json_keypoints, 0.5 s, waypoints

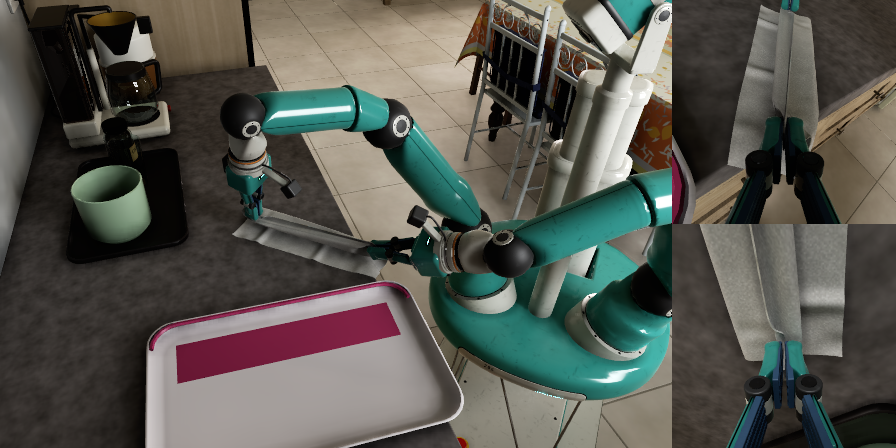R 364 -542 41, -18 -16 -97, 98 -4 -17, 2. L 352 -285 35, -4 -92 -38, -96 -6 27, 2. Camera 1006 -13 659, -69 -37 -63, -47 88 -1
{"right": {"points": [384.7, -522.9, 157.1, 352.9, -541.6, 42.4, 374.2, -542.6, 38.7]}, "left": {"points": [357.6, -173.9, 80.6, 342.0, -285.4, 37.6, 362.8, -284.0, 31.9]}}

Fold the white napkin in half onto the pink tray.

{"right": {"points": [408.5, -521.4, 142.2, 363.9, -541.0, 32.1, 383.0, -542.2, 26.3]}, "left": {"points": [365.9, -172.7, 70.2, 351.3, -284.7, 28.7, 369.7, -282.5, 21.0]}}
